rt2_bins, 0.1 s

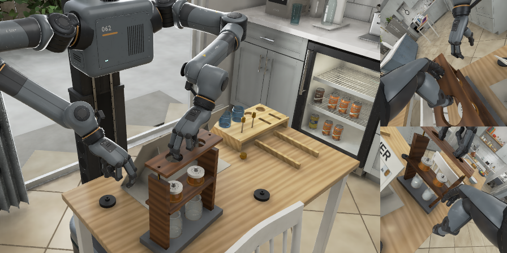R 461 -252 225, 0 0 -100, 91 41 0, 65, tips 17 6 124, 27 87 125, 6 87 125, -13 40 66. L 569 -88 310, 1 2 -100, -16 99 2, 52, tips 17 -12 124, 27 -81 125, 6 -80 125, -13 -42 57. Base. Camera 1259 -703 937, -64 58 -51, 66 75 3

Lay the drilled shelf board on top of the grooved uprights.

0 128 128 128 128 128 128 84 128 128 128 128 128 128 128 128 128 128 128 128 128 128 127 128 128 128 157 128 128 128 128 128 128 128 128 128 128 128 128 128 128 128
